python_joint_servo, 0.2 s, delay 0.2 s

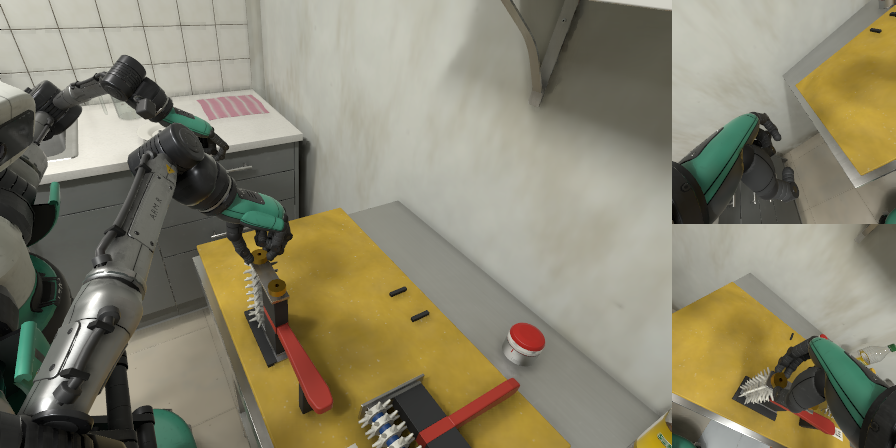R joints 149 53 -106 125 93 -80 71, 431 -123 220, -1 1 -100, 100 0 -1, 18, tips 13 28 124, 24 61 125, 6 61 125, -10 43 56, -22 42 51. L joints 127 74 -83 131 87 -90 57, 417 218 210, 0 0 -100, -100 0 0, 28, tips 16 -17 107, 16 -77 107, 6 -44 74, -10 -40 66, -22 -39 60. Torso joints 214. Base. Camera 299 -564 613, 42 69 -59, 87 -49 6
right.servo_j([2.602, 0.921, -1.853, 2.187, 1.631, -1.403, 1.243])
right.gripper.move(0.018)
right.move_thumb(0.013, 0.028, 0.124)
right.move_index(0.024, 0.061, 0.125)
right.move_middle(0.006, 0.061, 0.125)
right.move_ring(-0.010, 0.043, 0.056)
right.move_little(-0.022, 0.042, 0.051)
left.servo_j([2.216, 1.293, -1.449, 2.294, 1.515, -1.572, 0.997])
left.gripper.move(0.028)
left.move_thumb(0.016, -0.017, 0.107)
left.move_index(0.016, -0.077, 0.107)
left.move_middle(0.006, -0.044, 0.074)
left.move_ring(-0.010, -0.040, 0.066)
left.move_little(-0.022, -0.039, 0.060)
torso.move(0.214)
base.move(0.000, 0.000, 0.000)

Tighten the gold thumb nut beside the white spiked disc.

right.servo_j([2.661, 0.534, -1.960, 1.964, 1.808, -1.805, 2.131])
right.gripper.move(0.003)
right.move_thumb(0.020, 0.048, 0.118)
right.move_index(0.022, 0.052, 0.122)
right.move_middle(0.006, 0.053, 0.122)
left.servo_j([2.215, 1.295, -1.449, 2.293, 1.515, -1.571, 0.995])
left.move_thumb(0.016, -0.018, 0.107)
left.move_index(0.016, -0.076, 0.108)
left.move_ring(-0.010, -0.040, 0.065)
left.move_little(-0.021, -0.039, 0.060)
